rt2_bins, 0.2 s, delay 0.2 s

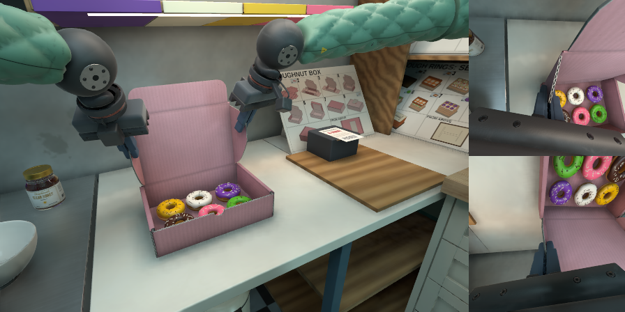R 737 -149 175, 49 12 -86, -19 98 3, 2. L 762 109 165, 47 -23 -85, -40 -92 3, 2. Base. Camera 246 170 354, 78 -47 -40, -53 -85 -4

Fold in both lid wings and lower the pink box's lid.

0 128 131 128 126 129 106 254 127 125 128 130 128 148 255 128 128 128
